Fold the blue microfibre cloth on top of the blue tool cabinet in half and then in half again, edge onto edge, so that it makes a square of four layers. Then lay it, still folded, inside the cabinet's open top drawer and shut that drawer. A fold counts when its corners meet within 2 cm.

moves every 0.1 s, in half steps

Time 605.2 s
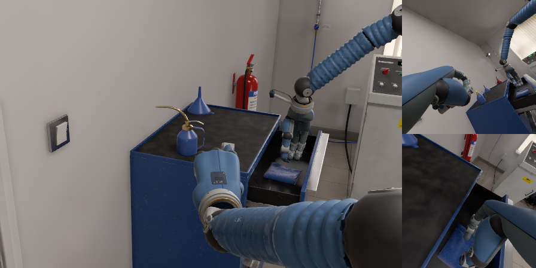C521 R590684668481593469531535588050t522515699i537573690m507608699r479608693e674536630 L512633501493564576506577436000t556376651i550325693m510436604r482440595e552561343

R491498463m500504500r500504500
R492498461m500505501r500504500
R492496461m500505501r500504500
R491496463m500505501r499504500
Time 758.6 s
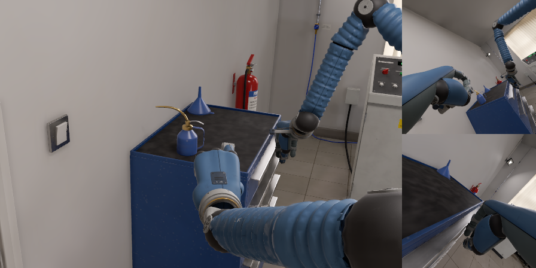C521 R586683664500597526499474597007t526558698i537591700m507591699r478591694e634528605 L512633501493564576506577436000t556376651i550325693m510436604r482440595e552561343

hold
hold
R519486491t500493500i500507500m500507500r500508500
R541474484t500485500i500513499m500515500r500512500
R571456476t500478500i500525499m500521500r500519500
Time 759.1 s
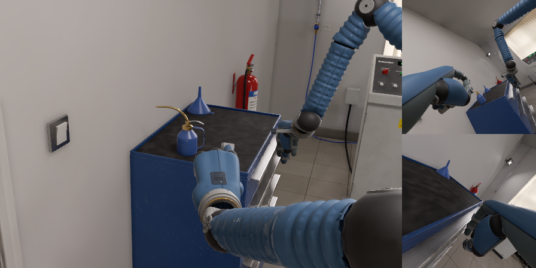C521 R589682663500597526499474597020t527552698i537597699m507598699r478598693e635526606 L511633501493564576506577436000t556376651i550325693m510436604r482440595e552561343

R590446469t500480500i500521500m500518500
R602440466m500512500r500515500
R599442467r500509500e562444500
R583452473e551456499
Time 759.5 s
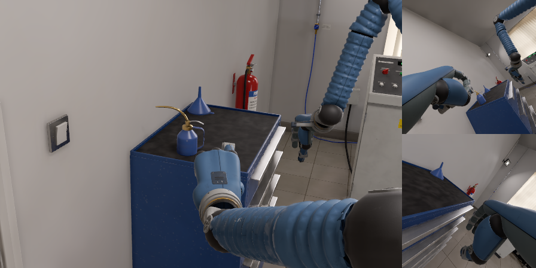C521 R604672657498596526498474596059t526532698i537618699m507617699r478617694e647515606 L512632500493564576506577436000t556376651i550325693m510436604r482440595e552561343

R560464480
R536482488
hold
R505496498
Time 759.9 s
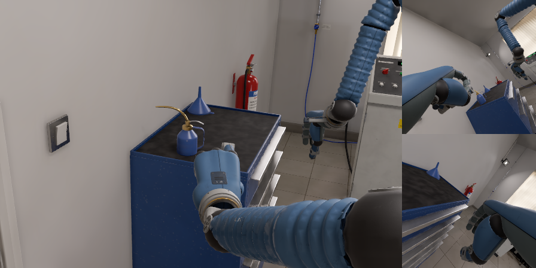C521 R612668655499597526499474597060t526532698i537618699m507618699r478619694e653511606 L512633501493564576506577436000t556376651i550325693m510436604r482440595e552561343

hold
hold
hold
R503496499
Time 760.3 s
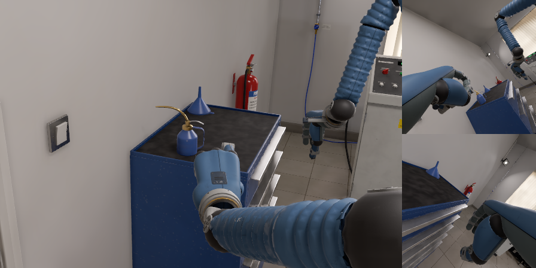C521 R612668655500597526499474597060t526532698i537618699m507618699r478619694e652510606 L512633501493564576506577436000t556376651i550325693m510436604r482440595e552561343

R503496499
R504496500
hold
hold
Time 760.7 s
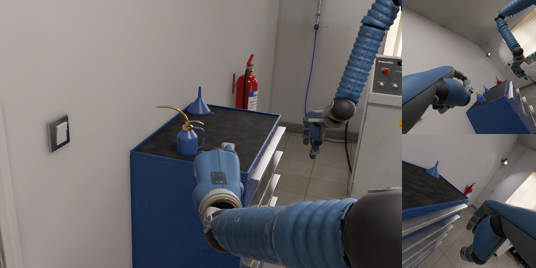C521 R613668655500597526499474597060t526532698i537618699m507618699r478619694e653510606 L512633501493564576506577436000t556376651i550325693m510436604r482440595e552561343

hold
hold
hold
R501496498
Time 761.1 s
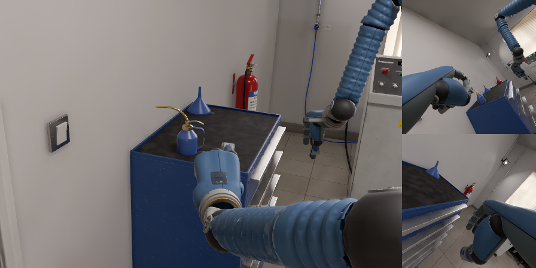C521 R613668655500597526499474597060t526532698i537618699m507618699r478619694e653510606 L512633501493564576506577436000t556376651i550325693m510436604r482440595e552561343

hold
hold
hold
hold
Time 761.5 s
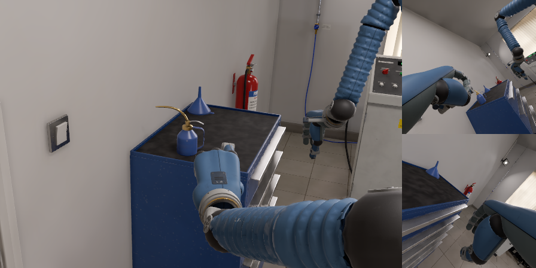C521 R613668655500597526499474597060t526532698i537618699m507618699r478619694e653510606 L512633501493564576506577436000t556376651i550325693m510436604r482440595e552561343

done
